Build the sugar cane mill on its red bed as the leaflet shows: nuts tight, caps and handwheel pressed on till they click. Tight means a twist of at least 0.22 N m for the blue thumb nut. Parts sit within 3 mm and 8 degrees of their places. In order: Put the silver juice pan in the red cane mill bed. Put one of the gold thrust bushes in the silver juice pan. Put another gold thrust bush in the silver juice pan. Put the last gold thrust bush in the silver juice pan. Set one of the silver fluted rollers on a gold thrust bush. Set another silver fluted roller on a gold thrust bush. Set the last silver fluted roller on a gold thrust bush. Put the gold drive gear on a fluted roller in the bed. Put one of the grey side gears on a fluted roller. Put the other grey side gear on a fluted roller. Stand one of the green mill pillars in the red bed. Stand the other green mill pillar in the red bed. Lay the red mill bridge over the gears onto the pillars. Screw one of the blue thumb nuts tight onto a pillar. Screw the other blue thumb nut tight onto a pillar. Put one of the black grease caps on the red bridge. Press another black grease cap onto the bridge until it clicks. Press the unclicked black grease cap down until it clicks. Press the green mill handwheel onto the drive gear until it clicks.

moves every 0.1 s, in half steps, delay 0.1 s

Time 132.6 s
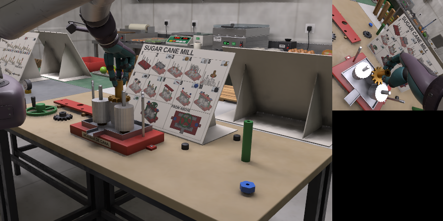C517 R466557512505600499538499592019t516529624i524562625m506564626r490543556l478542551e476486402

Rt500496500i500505500m500505500
Rt500492500i500510500m500509500r500498504l500499502
Rt500494500i500508500m500506500r500499504l501498505
Rr500498507l500499504
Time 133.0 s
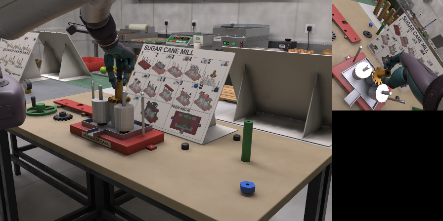C517 R466557512505600499538499592032t516523624i524569625m507572626r490542558l478541552e476486402

Ri499501500l500499502
R498490498r500500503l500500502
R496474500r500500502
R492458510r500500502
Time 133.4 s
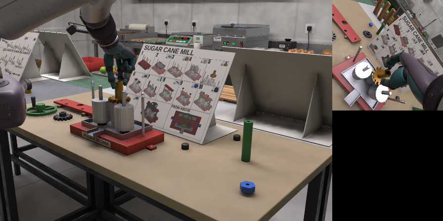C517 R466557512505600499538499592036t515521624i524572625m506573626r490541563l478540556e475485402

R486444528r500500502l500500502
R476452552500498500500i500501500e508478554
R464476578500498502500r500500501e520488588
R454506596e528502616
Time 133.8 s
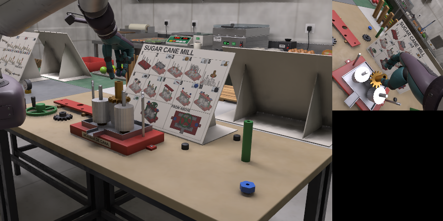C517 R463549517505600499538499592037t515521624i523572625m506573626r490541566l478540558e476481409

R450532606500498502500e528512632
R450548608502498502500l501499501e522522638
R450556606502496502500e516532636
R454558606e510538630
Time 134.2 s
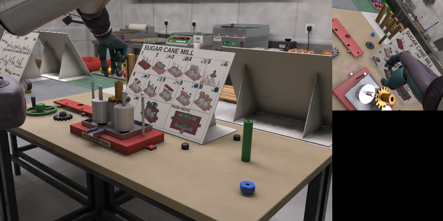C517 R455554535503600499537500593037t515521624i523573625m506573626r490540566l478539559e480484432

R458558606502498502500e502546628
R464558610e494550626
R472558610502498502500e488554618
R482560612e484556608
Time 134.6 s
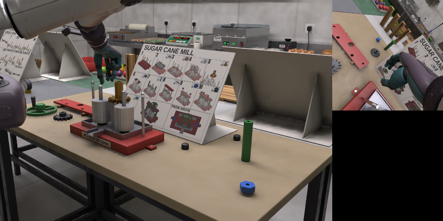C517 R449564554502600499536500593037t515521624i523573625m506573626r490540566l479539559e480492454

R494560612502496502500e478560602
R506558612e474560594
R518556608e472560584
R522552598e470558576
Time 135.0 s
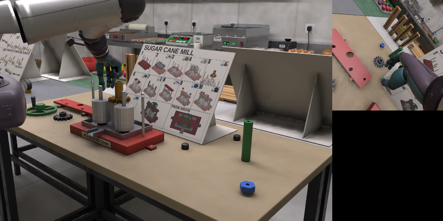C517 R448575574501600499534500594037t515521624i523573625m506573626r490540566l479539559e476502470

R522550584502498502500
R518546562
R514538540
R510528520
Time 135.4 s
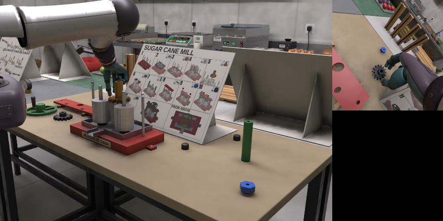C517 R451583588500600499533501594037t515521624i523573625m506573626r490540566l479539559e471510480

hold
hold
R500498500
hold
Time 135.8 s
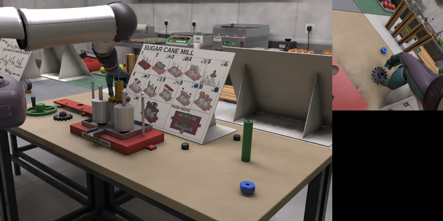C517 R452586590500600500533500594037t515521624i523573625m506573626r490540566l479539559e471511480

hold
R500516496
R500532496
R500542496
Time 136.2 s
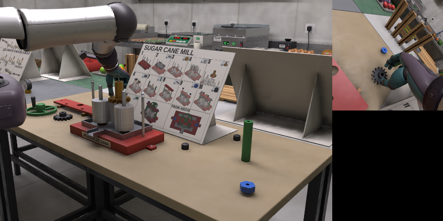C517 R452589590500600500533500594037t515521624i523573625m506573626r490540566l479539559e471512481

R498538498t500506500i500495500m500493499e498528504
R498526496t500512500i500489500m500487499
Rt500512500m500487500
Rt500509500i500490500m500495500
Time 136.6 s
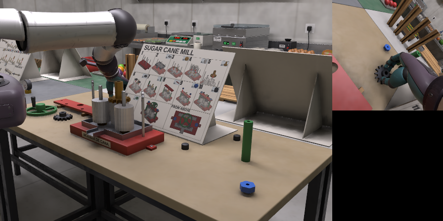C517 R452594590500600500533500594020t515529625i524564625m507564626r490540566l479539559e471515481

R500500496t500502499i500502500m500499499
Rt500508497i499500499m499496497r500500497l500501498
Rt501514495i499497498m499493496l501500497
Rr500500497l501500497
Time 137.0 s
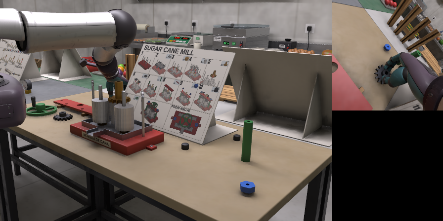C517 R452594590500600500533500594019t516530624i523564625m506565625r490540564l479539558e471515481

Rt501514496i499494499m500490497r500500497l501500498
Rt500509498i500496499m500493498r500500497l501500498
Rr500500497l500500498
R502498496r500500497l500500498
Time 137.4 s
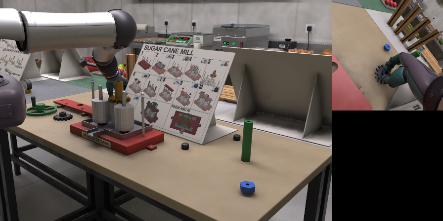C517 R452594590500600500533500594018t516530624i524563625m506565625r490540561l479539555e471515481

Ri499497499l500500498
Rr500501497l500501498
hold
hold
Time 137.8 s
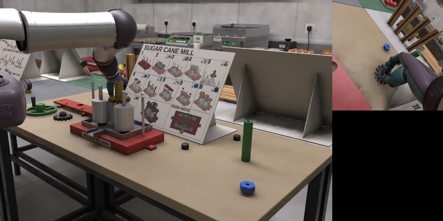C517 R452594589500600500533500594019t516530624i523563625m506565625r490541557l479540552e471515481

R500486498t499509497r500501499l500501499
R500470496
R500442494
R498416488t500511497m500492497r499501499l500501499e508458484
R498390472t500513497i499496499m500491497e514442470
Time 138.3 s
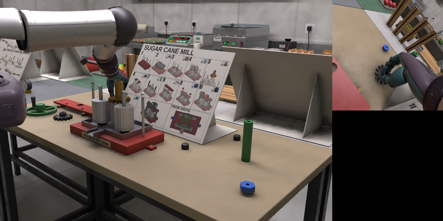C517 R452589589500600500533500594019t515530624i523563625m506565625r490542557l478541551e471511480

R498378454500498500500t500514496i499495499r500501499e520434454
R498380428500490500500e530430428
R498392408500482500500m500490496e534434410
R498410390500478500500e538444390
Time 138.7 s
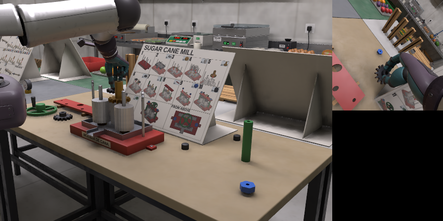C517 R452570581500600500530500595018t515531624i523563625m506565626r490543556l478542551e476500469

R498424378500476500500e534452382
R498434370498478500500e530462374
R498440366498478500500e524468370
R498442366498478502500e516474366
